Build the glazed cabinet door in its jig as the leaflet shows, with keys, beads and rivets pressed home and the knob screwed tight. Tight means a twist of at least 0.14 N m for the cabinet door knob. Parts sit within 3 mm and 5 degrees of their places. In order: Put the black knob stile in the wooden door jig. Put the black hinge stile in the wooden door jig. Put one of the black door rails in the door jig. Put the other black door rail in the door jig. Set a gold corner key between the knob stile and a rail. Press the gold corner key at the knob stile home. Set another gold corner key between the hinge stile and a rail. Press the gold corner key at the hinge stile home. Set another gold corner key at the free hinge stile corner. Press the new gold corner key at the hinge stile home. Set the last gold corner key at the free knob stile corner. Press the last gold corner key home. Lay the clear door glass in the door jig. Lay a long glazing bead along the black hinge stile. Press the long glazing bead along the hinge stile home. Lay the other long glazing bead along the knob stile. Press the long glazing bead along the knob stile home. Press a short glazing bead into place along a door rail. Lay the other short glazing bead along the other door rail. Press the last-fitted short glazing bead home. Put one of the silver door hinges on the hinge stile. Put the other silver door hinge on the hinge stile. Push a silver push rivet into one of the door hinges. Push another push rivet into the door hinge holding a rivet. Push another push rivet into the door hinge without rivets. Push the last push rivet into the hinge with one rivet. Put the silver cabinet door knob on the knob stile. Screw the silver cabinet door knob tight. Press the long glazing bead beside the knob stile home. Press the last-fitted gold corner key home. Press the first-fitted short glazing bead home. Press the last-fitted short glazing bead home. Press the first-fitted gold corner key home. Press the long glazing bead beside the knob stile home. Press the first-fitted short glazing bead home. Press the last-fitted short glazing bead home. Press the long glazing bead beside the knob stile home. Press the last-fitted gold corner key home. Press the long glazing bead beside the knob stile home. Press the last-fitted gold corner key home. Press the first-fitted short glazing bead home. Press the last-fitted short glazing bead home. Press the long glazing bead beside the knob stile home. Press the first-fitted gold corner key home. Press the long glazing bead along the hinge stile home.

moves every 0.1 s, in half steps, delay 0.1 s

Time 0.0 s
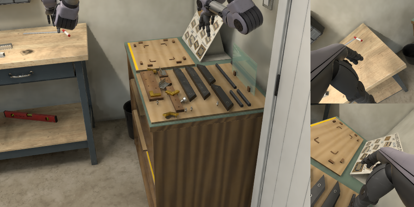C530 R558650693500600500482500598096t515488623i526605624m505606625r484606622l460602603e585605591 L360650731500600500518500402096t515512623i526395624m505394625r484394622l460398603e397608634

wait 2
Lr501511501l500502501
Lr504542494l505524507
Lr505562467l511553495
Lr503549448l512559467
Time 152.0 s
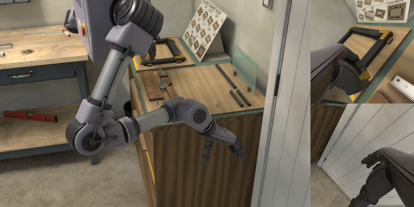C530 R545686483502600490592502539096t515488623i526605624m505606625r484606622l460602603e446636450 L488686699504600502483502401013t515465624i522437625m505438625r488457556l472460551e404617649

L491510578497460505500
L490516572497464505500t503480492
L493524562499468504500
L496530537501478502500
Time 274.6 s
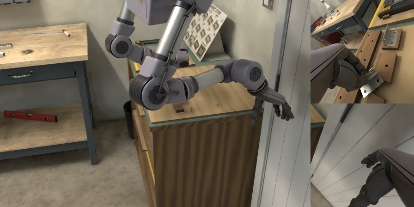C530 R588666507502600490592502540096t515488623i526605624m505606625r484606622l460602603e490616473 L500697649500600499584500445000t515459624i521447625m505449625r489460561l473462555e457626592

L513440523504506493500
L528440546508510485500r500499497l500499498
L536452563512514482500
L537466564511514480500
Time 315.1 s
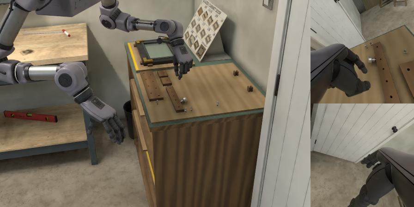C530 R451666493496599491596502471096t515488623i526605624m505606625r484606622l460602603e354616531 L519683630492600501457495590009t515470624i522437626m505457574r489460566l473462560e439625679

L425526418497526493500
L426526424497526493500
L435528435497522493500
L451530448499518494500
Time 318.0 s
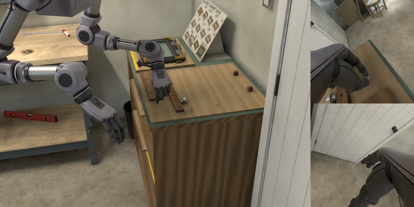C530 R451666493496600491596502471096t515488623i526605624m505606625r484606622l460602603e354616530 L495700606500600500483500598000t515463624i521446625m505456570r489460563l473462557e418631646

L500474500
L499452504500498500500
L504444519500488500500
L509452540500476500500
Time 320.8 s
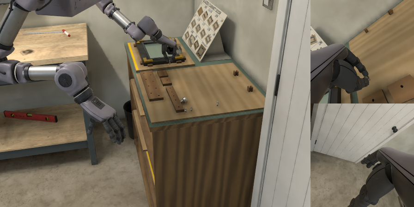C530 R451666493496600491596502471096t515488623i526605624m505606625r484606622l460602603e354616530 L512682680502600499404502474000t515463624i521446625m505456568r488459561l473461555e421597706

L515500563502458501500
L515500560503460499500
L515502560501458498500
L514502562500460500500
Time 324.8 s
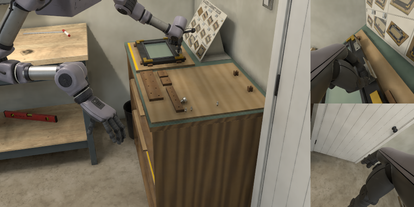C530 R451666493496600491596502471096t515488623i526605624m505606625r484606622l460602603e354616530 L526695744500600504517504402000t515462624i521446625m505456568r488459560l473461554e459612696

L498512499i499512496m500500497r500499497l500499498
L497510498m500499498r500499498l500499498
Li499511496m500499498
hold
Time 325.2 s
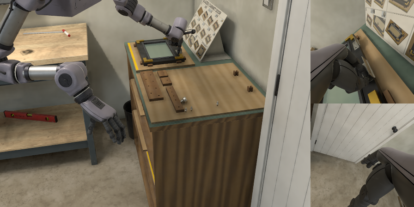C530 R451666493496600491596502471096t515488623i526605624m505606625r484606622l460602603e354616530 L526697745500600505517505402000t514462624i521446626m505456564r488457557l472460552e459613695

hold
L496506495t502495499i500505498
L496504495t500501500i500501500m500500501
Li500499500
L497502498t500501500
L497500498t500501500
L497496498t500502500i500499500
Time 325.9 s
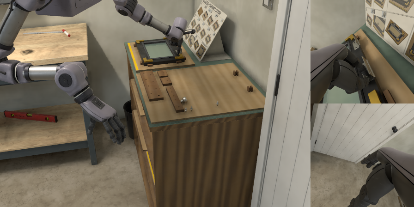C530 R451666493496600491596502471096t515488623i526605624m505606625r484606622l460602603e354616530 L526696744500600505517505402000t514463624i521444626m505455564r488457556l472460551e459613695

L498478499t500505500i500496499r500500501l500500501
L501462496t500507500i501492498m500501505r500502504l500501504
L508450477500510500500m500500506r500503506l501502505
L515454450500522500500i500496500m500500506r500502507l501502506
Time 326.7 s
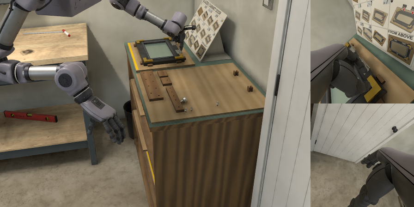C530 R451666493496600491596502471096t515488623i526605624m505606625r484606622l460602603e354616530 L530685730501600504497504400009t515470624i522436626m505456573r489460565l473462559e452607703

L525492406500540500500m500500501
L526492404498540499500
L524496403497542501500
L525496406497540501500
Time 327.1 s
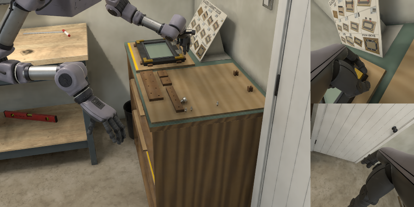C530 R451666493496600491596502471096t515488623i526605624m505606625r484606622l460602603e354616531 L535684710502600504469504405009t515470624i522436626m505457574r489460566l473462560e447613697

L527496402498540499500
L526498404500540500500
L524498403499542502500
L524500403499542502500
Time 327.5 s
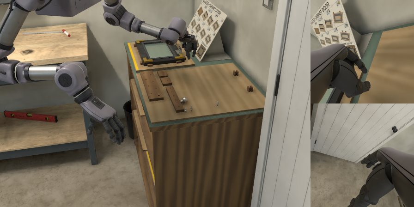C530 R451666493496599491596502471096t515488623i526605624m505606625r484606622l460602603e354616531 L540683688502600503441503420009t515470624i522436626m505457574r489460566l473462560e445621686

L526500404498540499500
L524504403498540499500
L525504406497540501500
L526504404499540502500
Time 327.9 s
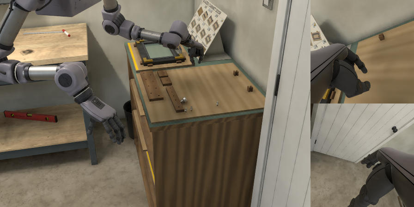C530 R451666493496599491596502471096t515488623i526605624m505606625r484606622l460602603e354616531 L546683668502600502420503440009t515470624i522436626m505457574r489460566l473462560e444629673

L525506406499540502500
L523508405500540500500
L524510403498540499500
L526510404497540501500
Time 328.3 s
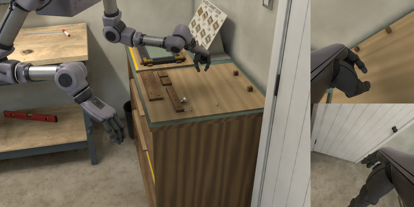C530 R451666493496599491596502471096t515488623i526605624m505606625r484606622l460602603e354616531 L551684649501600501406502465009t515470624i522436626m505457574r489460566l473462560e446633658

L526510404499542502500
L526512404499542502500
L523514405500540500500
L525512406500538500500
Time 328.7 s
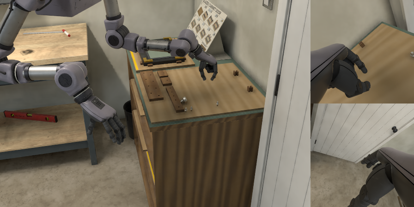C530 R451666493496599491596502471096t515488623i526605624m505606625r484606622l460602603e354616531 L556687629500600500400500494009t515470624i522436626m505457574r489460566l473462560e451635644

L526512404499540502500
L526514404499540502500
L522518414498536499500
L517524427498530499500
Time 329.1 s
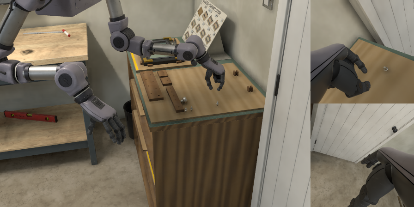C530 R451666493496600491596502471096t515488623i526605624m505606625r484606622l460602603e354616531 L561690609500600501402500522009t515470624i522436626m505457574r489460566l473462560e458635631

L511528455500520500500
L506526480499510502500
L501518496
hold
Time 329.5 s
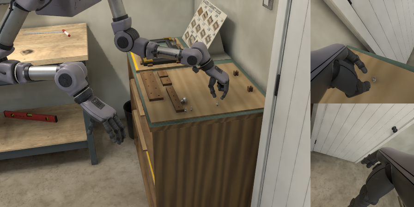C530 R451666493496600491596502471096t515488623i526605624m505606625r484606622l460602603e354616531 L563695601500600500406499534009t515470624i522436626m505457574r489460566l473462560e463633626

hold
hold
L498512496i500502500
L497522491499500497500t500496500i500504500
L495524489
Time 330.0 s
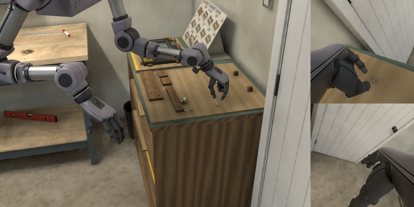C530 R451666493496600491596502471096t515488623i526605624m505606625r484606622l460602603e354616530 L563696601500600500406500534009t515470624i522437626m505457574r489460566l473462560e463633626

L497520493t500499500
Lt500497500i500505499m500500498r500500498l500500498
L501504498t500499500i500501500m500499500r500499500l500500499
Lt500497499i500503499m500500499r500500499
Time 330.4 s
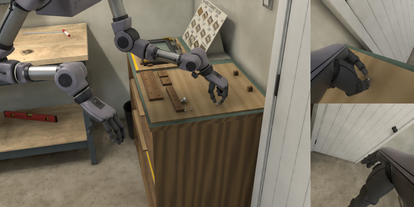C530 R451666493496600491596502471096t515488623i526605624m505606625r484606622l460602603e354616530 L563700599501600500406501534004t515467624i521441625m505457574r489460566l473462559e463633625

Lt500501500i500500501m500500501r500500501l500500501
Lt500498501i500503501
Li500504500
Lt500496500i500507499
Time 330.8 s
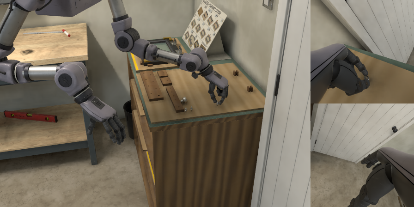C530 R451666493496600491596502471096t515488623i526605624m505606625r484606622l460602603e354616530 L563700599501600500406501534001t515466624i521443626m505456574r489460566l473462559e463633625

Lt500494500
Lt500496499m500500499
Lt501495498i500504498m500500497r500500498l500500498
Lr500500497
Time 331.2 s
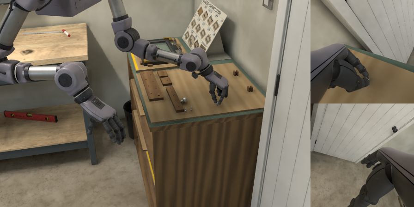C530 R451666493496600491596502471096t515488623i526605624m505606625r484606622l460602603e354616530 L563700599501600500406501534000t515464625i521446626m505456574r489460566l473462559e463633625

Lm500500497r500500497l500500497
Lm500500497r500500497
hold
hold
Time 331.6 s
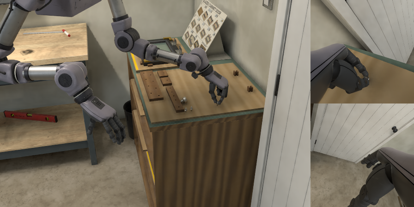C530 R451666493496600491596502471096t515488623i526605624m505606625r484606622l460602603e354616530 L563700599501600500406501534000t515463624i521446626m505456569r489460562l473462556e463633625

L500474500m500500499r500499499l500499499
L498448506500498500500
L493440532500488500500
L486450560500476500500
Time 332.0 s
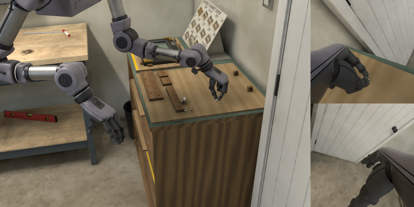C530 R451666493496600491596502471096t515488623i526605624m505606625r484606622l460602603e354616530 L562693600501600500405501533000t515463624i521446626m505456568r488459561l473462555e462633625

L478468586500468500500
L475478599500462500500
L474486603500460500500
L476486604500460500500
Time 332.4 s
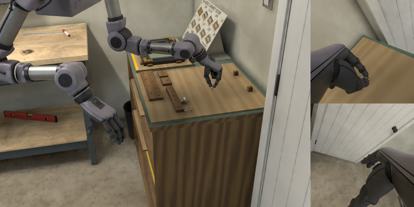C530 R451666493496600491596502471096t515488623i526605624m505606625r484606622l460602603e354616530 L558687618501600500400501509000t515463624i521446626m505456568r488459561l473461555e455635634

L475488606500460500500
L474488603500460500500
L473490605503458499500
L476490604503460499500
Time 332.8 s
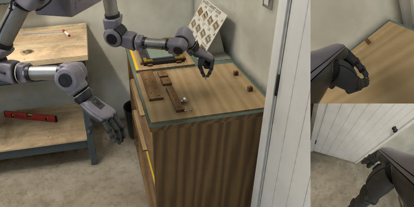C530 R451666493496600491596502471096t515488623i526605624m505606625r484606622l460602603e354616530 L553684639502600499402502481000t515463624i521446626m505456568r488459561l473461555e448635649

L476492604500460500500
L474492603500460500500
L473494605501458498500
L475494606501458498500
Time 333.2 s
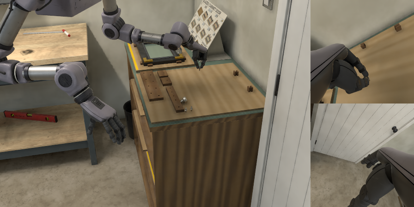C530 R451666493496600491596502471096t515488623i526605624m505606625r484606622l460602603e354616530 L547682660502600500411502454000t515463624i521446626m505456568r488459561l473461555e445632665

L475496606502460501500
L476496604502460501500
L474498603503460499500
L474500603503460499500
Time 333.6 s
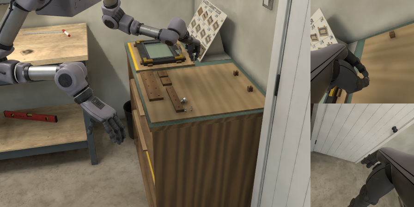C530 R451666493496600491596502471096t515488623i526605624m505606625r484606622l460602603e354616530 L543682679502600501426502433000t515463624i521446626m505456568r488459561l473461555e444624682

L474502603500460500500
L476502604500458500500
L474504608502458501500
L476504604502460501500
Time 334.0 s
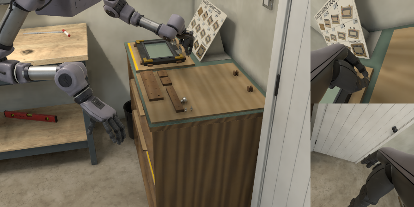C530 R451666493496600491596502471096t515488623i526605624m505606625r484606622l460602603e354616530 L537682704502600502452503412000t515463624i521446626m505456568r488459561l473461555e445614695

L476506604503460499500
L476506604501460498500
L475508601500460500500
L473508605502460501500
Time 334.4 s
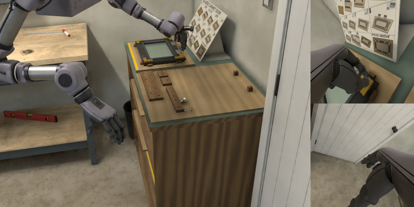C530 R451666493496600491596502471096t515488623i526605624m505606625r484606622l460602603e354616530 L532683722502600503475504403000t515463624i521446626m505456568r488459561l473461555e448605704

L476508604502460501500
L475510601502460501500
L479516592502464501500
L483522575503470499500t502496499i499505498
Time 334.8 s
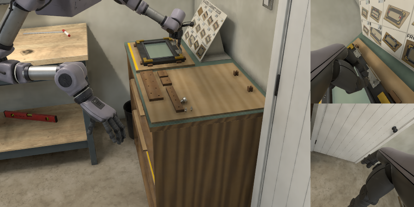C530 R451666493496600491596502471096t515488623i526605624m505606625r484606622l460602603e354616530 L527685744500600504503503400000t515463624i521446626m505456568r488459561l473461555e454601707

L488530543503482499500
L493530517
L499520502
L499510497500500500500
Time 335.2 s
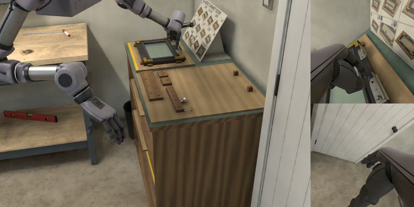C530 R451666493496600491596502471096t515488623i526605624m505606625r484606622l460602603e354616530 L524691755500600504518504402000t515463624i521446625m505456568r488459561l473461555e459606702

L501502498
hold
hold
L500504500
L499506502502502501500
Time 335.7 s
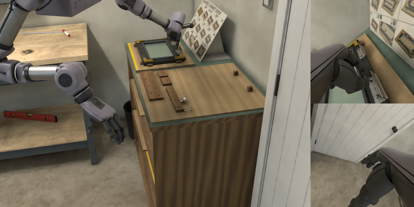C530 R451666493496600491596502471096t515488623i526605624m505606625r484606622l460602603e354616530 L524692754500600504518504402000t515463624i521446625m505456568r488459561l473461555e460607701

L500508500
L500506500
L502506501
L500506500
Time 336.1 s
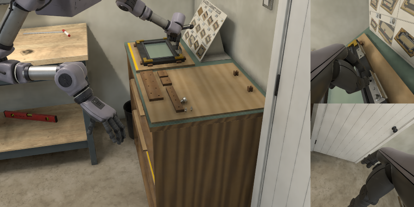C530 R451666493496600491596502471096t515488623i526605624m505606625r484606622l460602603e354616530 L524693755500600505517505402000t515463624i521446625m505456568r488459561l473461555e460608700

L500506500
L500504500
hold
hold
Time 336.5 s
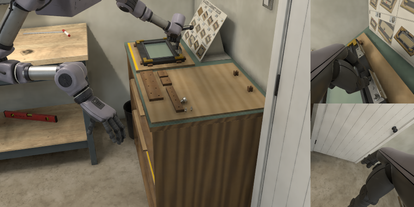C530 R451666493496600491596502471096t515488623i526605624m505606625r484606622l460602603e354616530 L524694755499600505517505402000t515463624i521446625m505456568r488459561l473461555e461609699

L500502500
hold
hold
L500504500t501494499i499506498
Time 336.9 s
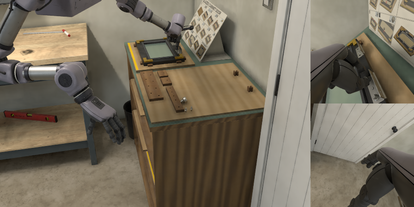C530 R451666493496600491596502471096t515488623i526605624m505606625r484606622l460602603e354616530 L524694755500600505517505402000t515463624i521446625m505456568r488459561l473461555e461610698

L500510500t501490497i499510496m500500498r500500499l500500499
L499512497t502489496i499512495m500500497r500499497l500499498
L498512499t502489496m500500497
L498510499i499512495m500499497r500499497l500499498
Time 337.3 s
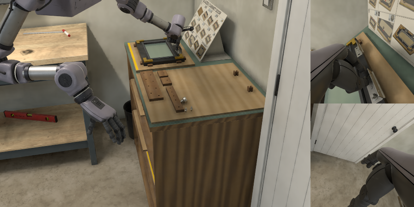C530 R451666493496600491596502471096t515488623i526605624m505606625r484606622l460602603e354616530 L525695755500600505517505402000t515463624i521447625m505456567r488459560l473461554e462611697

L498510499l500499498
L497508498t504489497
hold
hold
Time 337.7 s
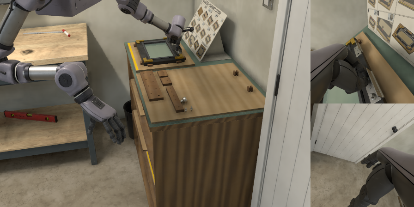C530 R451666493496600491596502471096t515488623i526605624m505606625r484606622l460602603e354616530 L525696755500600505517505402000t514462624i521447625m505455563r488457556l472460551e462611696

L497506498t503492498i499509497
L497504498t501497499i500503499
Lt500501500i500500499
Li500500499
L497502498t500501500i500500499
L496496499t500502500i500499500
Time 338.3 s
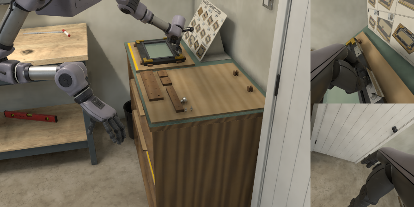C530 R451666493496600491596502471096t515488623i526605624m505606625r484606622l460602603e354616530 L525696754500600505517505402000t514463624i521445625m505455563r488457556l472460551e462611696

L497480501t500505500i500498500
L499462497500502500500t500508500i501492500m500501503r500501503l500501502
L501452484498510499500t501506500m500500506r500501505l501502505
L501454467498520499500t501503500m500500506r500501505l501502506
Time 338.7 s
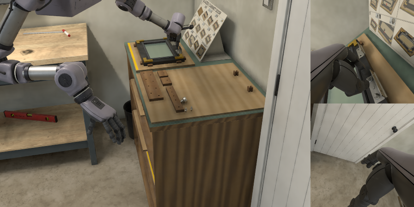C530 R451666493496600491596502471096t515488623i526605624m505606625r484606622l460602603e354616530 L524691754500600505516505401006t514469624i522439625m505456565r488458558l472460553e460608700

L498470448499530502500i500499500m500500506r500501505
L500484435499538502500m500501505r500501505l500500503
L501494431497540501500l500500502
L501494433497540501500
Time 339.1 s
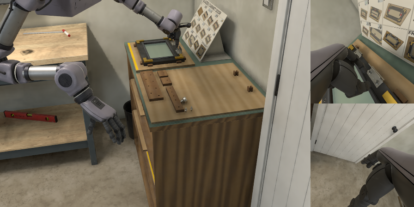C530 R451666493496600491596502471096t515488623i526605624m505606625r484606622l460602603e354616530 L524686743501600505494505400009t515470624i522437625m505457573r489460565l473462558e451600708

L500496435497540501500t500500501
L501496433498540499500
L501496433498540499500
L501496433497540501500
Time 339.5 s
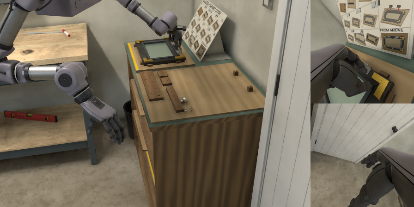C530 R451666493496600491596502471096t515488623i526605624m505606625r484606622l460602603e354616530 L525685729502600504467504406009t515471625i522437625m505457574r489460566l473462559e445596711

L501496433499540502500
L501496433499540502500
L501498433500540500500
L500498435498540499500
